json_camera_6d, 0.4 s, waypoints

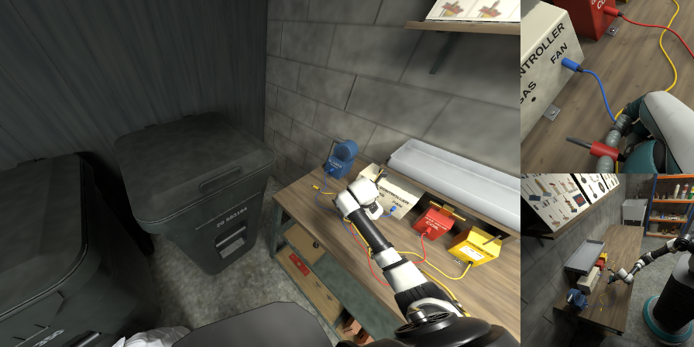R 436 138 740, 9 12 99, 73 67 -15, 3, tips 18 34 105, 18 58 107, 6 45 63, -10 43 56, -22 41 51. Base. Camera 676, 1 -73 -68
{"arm": {"position": [0.436, 0.138, 0.740], "rotation": [0.682, -0.731, 0.030, 0.726, 0.671, -0.150], "gripper": 0.003, "thumb": [0.018, 0.034, 0.105], "index": [0.018, 0.058, 0.107], "middle": [0.006, 0.045, 0.063], "ring": [-0.010, 0.043, 0.056], "little": [-0.022, 0.041, 0.051]}, "base": [0.000, 0.000, 0.000]}

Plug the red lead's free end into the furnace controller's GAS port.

{"arm": {"position": [0.487, 0.135, 0.779], "rotation": [0.805, -0.591, -0.050, 0.571, 0.795, -0.206], "gripper": 0.000, "thumb": [0.018, 0.039, 0.103], "index": [0.020, 0.050, 0.103], "middle": [0.006, 0.045, 0.063], "ring": [-0.010, 0.043, 0.056], "little": [-0.021, 0.041, 0.051]}, "base": [0.000, 0.000, 0.000]}
